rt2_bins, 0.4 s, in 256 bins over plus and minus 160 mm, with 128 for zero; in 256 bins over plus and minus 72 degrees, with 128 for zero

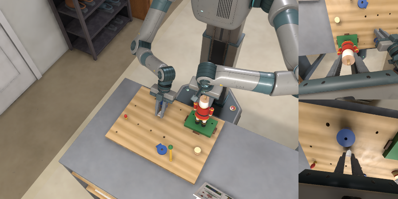R 570 -82 889, 34 -1 -94, 0 100 -1, 21. L 517 135 1093, -21 -2 -98, 5 -100 1, 45. Base. Camera 1194 330 2101, -46 -34 -82, -51 86 -7

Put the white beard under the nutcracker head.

0 149 143 176 142 112 130 255 128 128 128 128 128 128 186 128 128 128
